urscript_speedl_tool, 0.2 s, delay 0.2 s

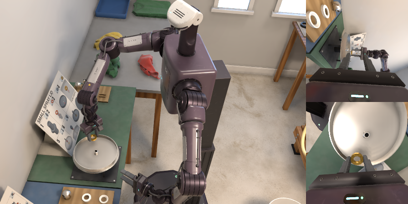R -251 1343 1113, 0 100 1, -70 1 -72, 38. L -72 1315 862, -84 0 55, 0 -100 0, 41. Base. Camera 1476, 4 69 72, 100 -5 0

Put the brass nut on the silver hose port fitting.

speedl(in_tool([0.047, 0.050, 0.010, 0.00, 0.00, -0.14]), a=5) # right
rq_move(255) # right
speedl(in_tool([0.000, 0.000, 0.000, 0.00, 0.00, 0.00]), a=5) # left
rq_move(160) # left
set_base([0.000, 0.000, 0.00])
